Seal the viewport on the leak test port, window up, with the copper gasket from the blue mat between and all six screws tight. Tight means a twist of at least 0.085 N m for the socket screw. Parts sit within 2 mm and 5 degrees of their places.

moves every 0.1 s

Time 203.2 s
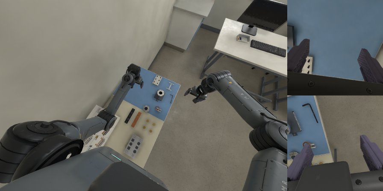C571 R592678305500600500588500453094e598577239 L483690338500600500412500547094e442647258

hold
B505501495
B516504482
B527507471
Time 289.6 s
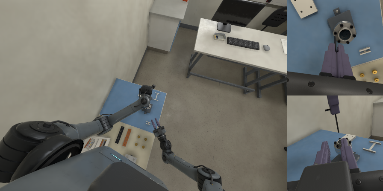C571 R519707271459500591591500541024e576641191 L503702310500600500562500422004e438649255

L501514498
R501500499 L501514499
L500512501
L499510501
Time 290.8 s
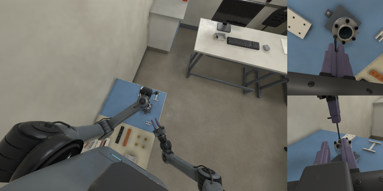C571 R519707270459500591591500541024e576641191 L503709310500600500502500400004e440649250

L499501501500555500500
L499500500501554500500
L499500500501554500500
L499500501500555501500
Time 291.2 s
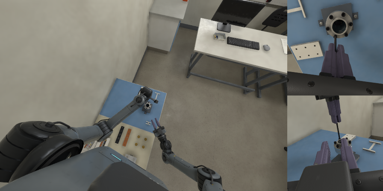C571 R519707270459500591591500541024e576641191 L503709310500600500428500431004e438650247

L499500502500555501500
L499500502500554500500
L499500501501554500500
L500500501501551500500
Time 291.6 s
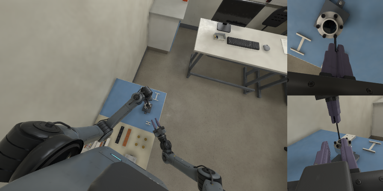C571 R519707270459500591591500541024e576641191 L503709310500600500400500506004e438650247

L500500501500532500500
L500500501500511500500
hold
hold
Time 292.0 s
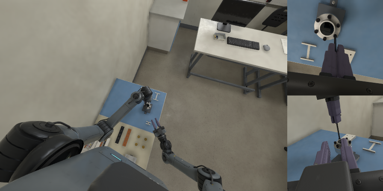C571 R519707270459500591591500541024e576641191 L503709310500600500403500525004e439650248

L500500501501522500500
L500500501501545500500
L500500501500553500500
L500500500500553501500e506498510
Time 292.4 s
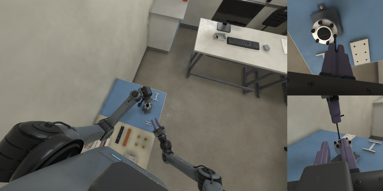C571 R519707270459500591591500541024e576641191 L503709310500600500437501578004e440649249

L500500500501553501500
L499500501500553500500
L499500501500553500500
L499500501500553500500
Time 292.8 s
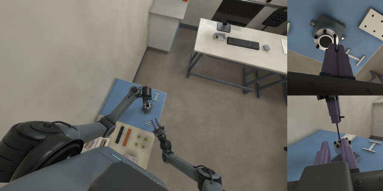C571 R519708270459500591591500541024e576641191 L503709310501600500514500599004e442649253

L499500501501553501500
L500500501501552501500e502498510
L499500501500552501500e501499505
L499500501500553500500e499500501
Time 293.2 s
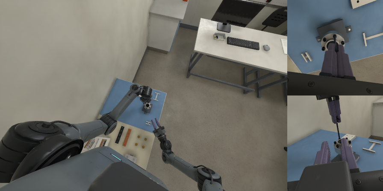C571 R519708270459500591591500541024e576641191 L503709310500600500581500558004e444648257

L499500501501553500500e498501500
L500500501501548500500e499501501
L500496501
L500493501501497501500
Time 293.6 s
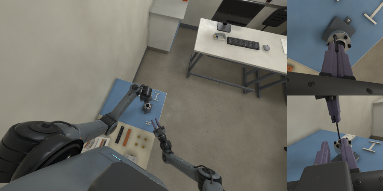C571 R519707270459500591591500541024e576641191 L503708310500600500599500511004e445648256

L500494501501472500500
L500498500500455500500
L499500499500448500500
L500500499500447500500
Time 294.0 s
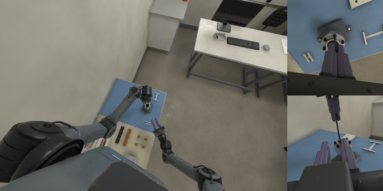C571 R519707270459500591591500541024e576641191 L503707310500600500571500571004e444649252

L500500500500448500500
L500500500501448500500
L500500500501448500500
L500500499500448499500
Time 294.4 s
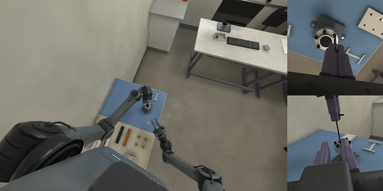C571 R519707270459500591591500541024e576641191 L503707310500600500498500600004e440649249

L500500500500448499500
L500500500500448500500
L500500500500447500500
L500500499500447500500
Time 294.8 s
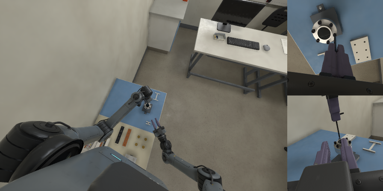C571 R519707270459500591591500541024e576641191 L503707310500600500426500567004e438650247

L500500499500448500500
L500500500500448500500
L501500500500448500500
L501500500500448500500
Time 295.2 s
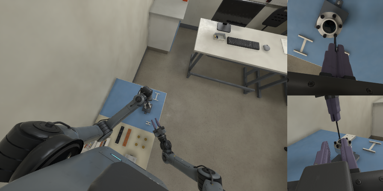C571 R519707270459500591591500541024e576641191 L503707310501600500400501494004e438650247

L500500500500448500500
L500500500500448500500
L500500500500448500500
L501500500500448500500
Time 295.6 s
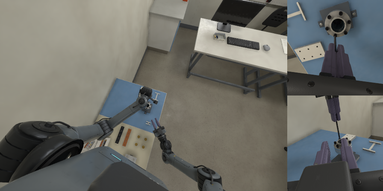C571 R519707270459500591591500541024e576641191 L503707310501600500435501424004e439650249

L501500500500447500500
L500500500500447500500
L500499500500448500500
L500500501499448501500
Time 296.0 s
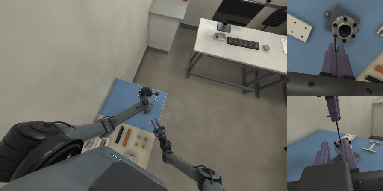C571 R519707270459500591591500541024e576641191 L503707310501600500511500401004e442649252

L501500501499448501500
L501500501500452500500
L500502500500470500500
L499503499
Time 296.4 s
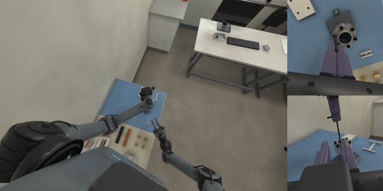C571 R519707270459500591591500541024e576641191 L504708310500600500563500422004e446648255

L499504500
L500505500
hold
hold
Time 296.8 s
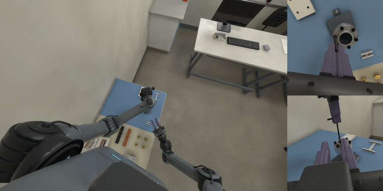C571 R519707270459500591591500541024e576641191 L503709310500600500562500422004e448648253

hold
L500500500500522500500
L500500500500545500500
L500500500501553500500
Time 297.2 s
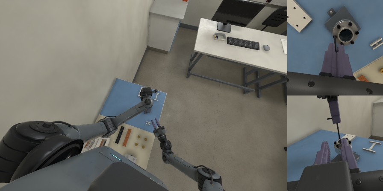C571 R519707270459500591591500541024e576641191 L504709310500600500523500403004e445648253

L500500500501554500500
L500500500500554500500
L500500500500554500500
L499500500500554500500
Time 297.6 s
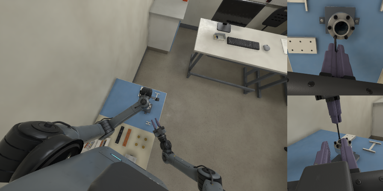C571 R519707270459500591591500541024e576641191 L504709310500600500444500417004e441649250

L499500500500553500500
L499500500500553500500
L499500500501553500500
L499500500501553500500
